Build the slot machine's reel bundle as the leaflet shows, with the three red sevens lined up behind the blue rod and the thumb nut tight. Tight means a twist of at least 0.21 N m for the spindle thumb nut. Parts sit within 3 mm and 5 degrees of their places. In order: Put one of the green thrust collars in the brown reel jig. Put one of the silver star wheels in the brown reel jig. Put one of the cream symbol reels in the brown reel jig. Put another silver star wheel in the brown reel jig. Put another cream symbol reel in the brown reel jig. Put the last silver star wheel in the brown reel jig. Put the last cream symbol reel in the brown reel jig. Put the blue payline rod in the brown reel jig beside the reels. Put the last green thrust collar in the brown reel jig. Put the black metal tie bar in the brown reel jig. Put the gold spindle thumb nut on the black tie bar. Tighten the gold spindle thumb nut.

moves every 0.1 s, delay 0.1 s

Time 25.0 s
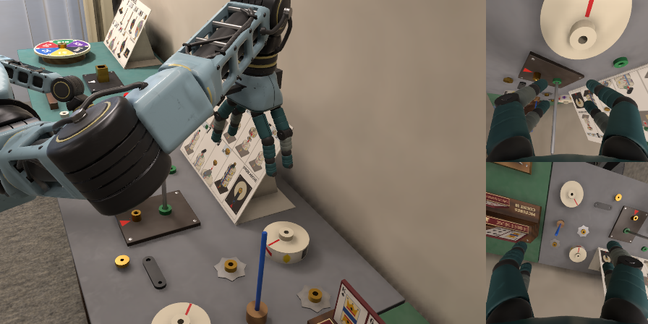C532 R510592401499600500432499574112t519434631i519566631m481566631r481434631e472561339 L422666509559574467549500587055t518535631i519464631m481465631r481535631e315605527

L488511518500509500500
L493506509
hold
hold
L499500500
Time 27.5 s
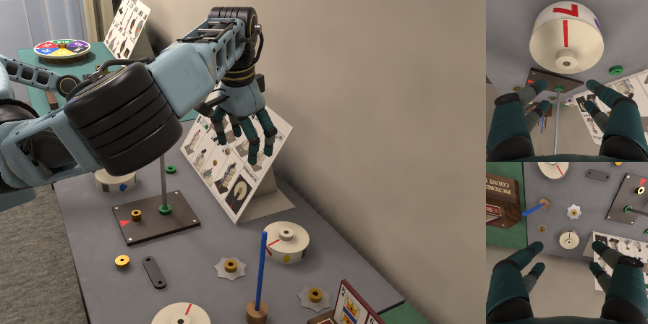C532 R507606428515598511436501577062t519462631i519541631m481541631r481459631e475553348 L420668513557574464554500584055t518535631i519464631m481465631r481535631e315605527

R490525548510502491500t500505500i500496500m500496500r500504500
R491522541508502493500i500495500m500495500r500505500
R494517532507502495500t500504499i500495499m500495499r500505499
R496510518505501497500t500510498i500485497m500485497r500515497
Rt500503499i500495499m500495499r500505499
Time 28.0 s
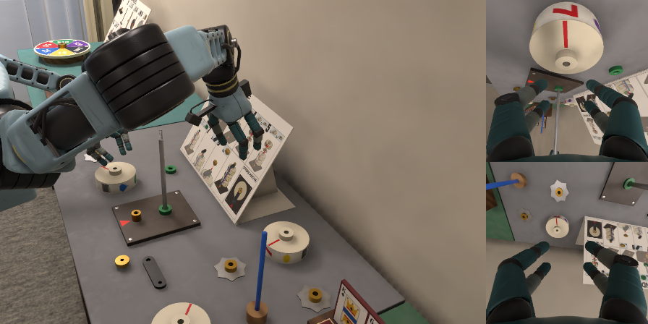C532 R505615445525595520439500579045t519469630i519531631m481531631r481469631e477548360 L420669513557574464554500584055t518535631i519464631m481465631r481535631e315605527

R499501501t500498500i500502500m500502500r500498500
Rt500495501i500506501m500506501r500494501
hold
hold
R500500499
R504503496501499499500
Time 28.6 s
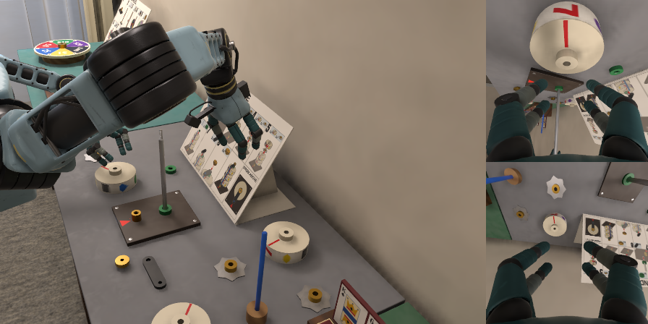C532 R505615445526594521439499579048t519468631i519532631m481532631r481468631e477548360 L420668513557574464554500584055t518535631i519464631m481465631r481535631e315605527

R512510491502498498500
R520520484503497497500e509524481
R527531477504495496500
R529542473505493495500e512550465
R526553471506491494500e509561461
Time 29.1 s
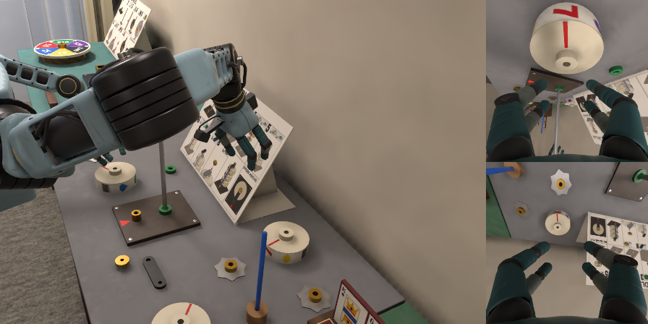C532 R514625438528592527434498575048t519468631i519532631m481532631r481468631e480559351 L420668513557574464554500584055t518535631i519464631m481465631r481535631e315605527

R518563472507490494500e504572460
R507569476508489493500
R494570483509488493500
R481567491509487492500e479582471
R470560500510487492500e472579477
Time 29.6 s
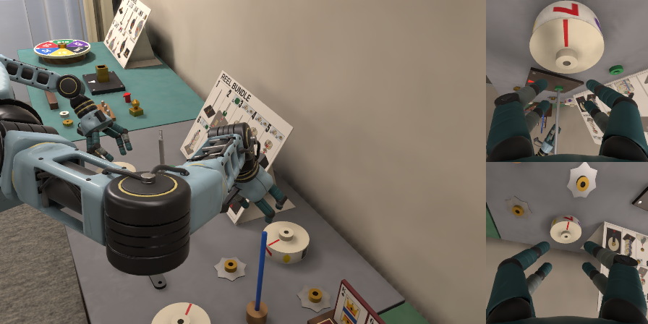C532 R517654430531585543422497562048t519468631i519532631m481532631r481468631e477592335 L420668513557574464554500584055t518535631i519464631m481465631r481535631e315605527

R465550507510488492500e468573484
R464538512509490492500e467562490
R467527513508492493500e470550495
R473517512507494495500
R482509508505496497500e483523499
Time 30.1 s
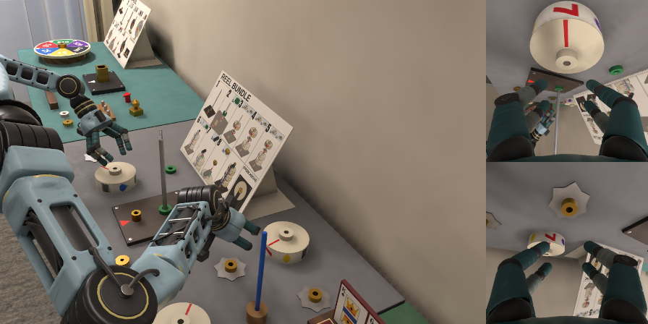C532 R504669434532576556414499551048t519468631i519532631m481532631r481468631e464617331 L420668513557574464554500584055t518535631i519464631m481465631r481535631e315605527

hold
R496501501
hold
hold
hold
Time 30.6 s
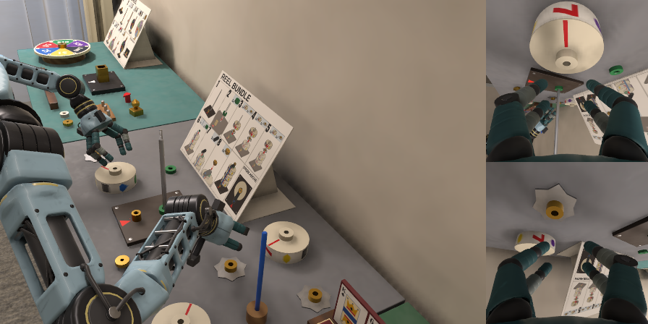C532 R501671436532574559413499548048t519468631i519532631m481532631r481468631e462620331 L420668513557574464554500584055t518535631i519464631m481465631r481535631e315605527

hold
hold
R498499499
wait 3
R501502498
R502506496500501500500
R504511495500502500500
